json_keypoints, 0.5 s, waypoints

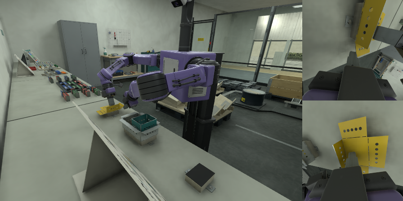R 454 -115 43, -13 35 -93, 35 -86 -38, 0. L 371 -113 39, 23 -62 -75, 30 -69 66, 0. Base. Camera 496 790 426, -29 -89 -35, -95 31 2
{"right": {"points": [470.2, -157.1, 153.7, 450.6, -106.1, 46.4, 457.7, -123.2, 38.9]}, "left": {"points": [343.3, -38.8, 129.3, 373.7, -119.9, 45.6, 367.8, -106.1, 32.5]}, "base": [0.0, 0.0, 0.000]}

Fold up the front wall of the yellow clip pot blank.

{"right": {"points": [469.9, -157.0, 138.8, 449.5, -106.7, 31.3, 456.6, -124.1, 23.7]}, "left": {"points": [379.5, -30.7, 145.9, 410.1, -112.6, 63.1, 404.0, -98.8, 49.7]}, "base": [0.1, 0.0, 0.000]}
